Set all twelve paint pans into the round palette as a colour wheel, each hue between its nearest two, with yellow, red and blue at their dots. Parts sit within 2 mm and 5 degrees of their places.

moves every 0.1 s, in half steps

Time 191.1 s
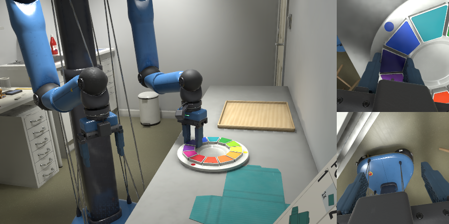C518 R449601443500600500417500444094e394565496 L516615490500600501576500435040e477566559

L502502500
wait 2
L500500500500500500514
L500500500500500500509
hold
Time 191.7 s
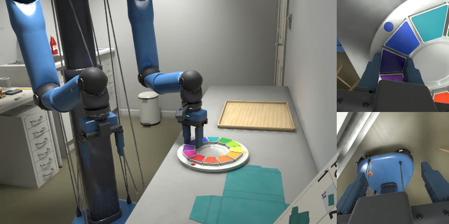C518 R449601443500600500417500444094e394565496 L516616490500600501576500435042e477566559

hold
hold
hold
hold
hold
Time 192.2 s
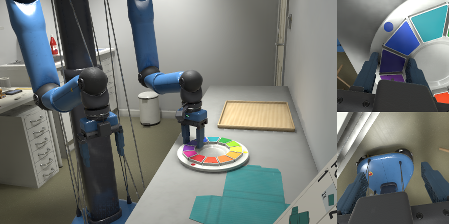C518 R449601443500600500417500444094e394565496 L516616490500600501576500435049e477566559

L500496502
L500490502
L500478500
L500464498
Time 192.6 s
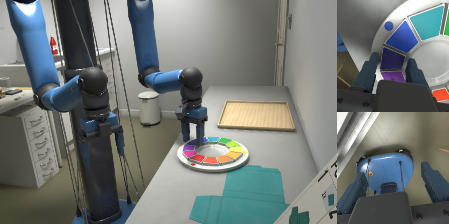C518 R449601443500600500417500444094e394565496 L516612490500600501576500435049e477566559

L502458500
L507462503500500500540
L520472509500500500540
L531484518500500500540
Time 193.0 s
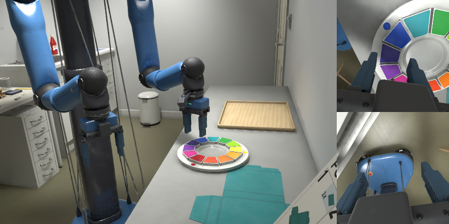C518 R449601443500600500417500444094e394565496 L519605491500600500576500435060e478565558

L544492528500500500540
L555492534500500500526
L562492538
L564492539
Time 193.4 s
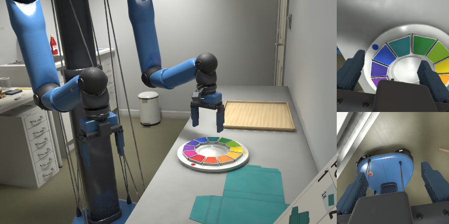C518 R449601443500600500417500444094e394565496 L532603499500600500576500435094e480565557

L566492539
L566490539
L567488541
L567488541
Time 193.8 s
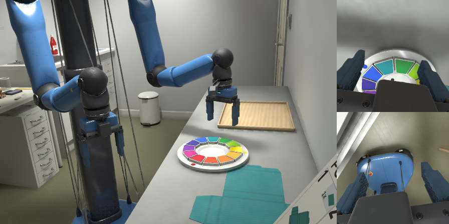C518 R449601443500600500417500444094e394565496 L547601507500600500576500435094e486564556

L567488541
L567488541
L568490539
L568492537
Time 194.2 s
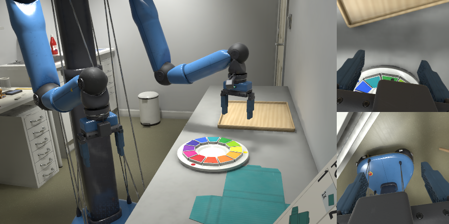C518 R449601443500600500417500444094e394565496 L562599516500600500576500435094e494563554

L568492539
L568490541
L564490539
L560492536
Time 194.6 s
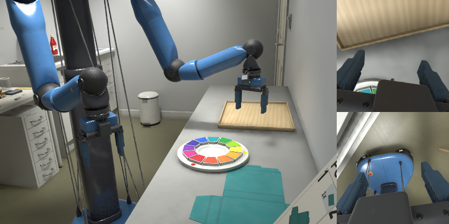C518 R449601443500600500417500444094e394565496 L577597524500600500576500435094e504559554

L551494529
L539494521
L524494513
L511496506
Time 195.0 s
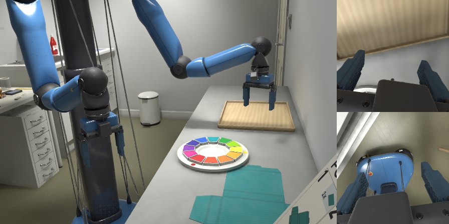C518 R449601443500600500417500444094e394565496 L584596528500600500576500435094e511557554

hold
hold
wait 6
L500500502
hold
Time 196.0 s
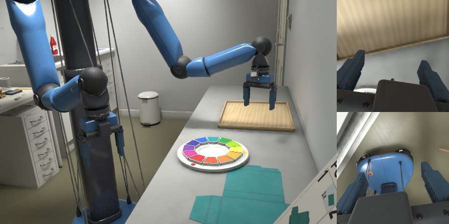C518 R449601443500600500417500444094e394565496 L584596528500600500576500435094e511556554

hold
hold
hold
hold
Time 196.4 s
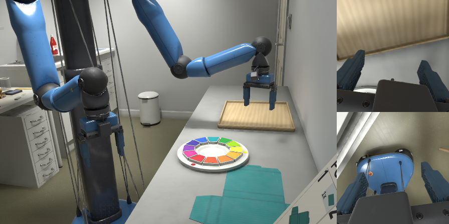C518 R449601443500600500417500444094e394565496 L584596528500600500576500435094e511556554

done
